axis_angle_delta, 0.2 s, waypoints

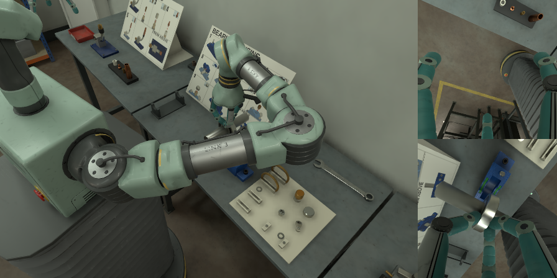R 427 -223 180, 0 1 -100, -98 20 0, 9, tips 0 -20 147, 5 7 143, -6 7 143. L 379 554 325, 0 0 -100, 65 -76 0, 142, tips 0 82 147, 71 -41 147, -71 -41 147. Base. Camera -93 -565 792, 52 41 -75, 62 -78 0

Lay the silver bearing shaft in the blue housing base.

right position: -0.6 -2.1 -5.5; rotation: -0.90 0.24 0.37 0.7; gripper: 0.0; thumb: 0.0 2.3 -1.2; index: -1.6 -1.3 -1.4; middle: 1.6 -1.3 -1.3
left position: 0.0 0.0 0.0
base: 0.0 0.0 0.0
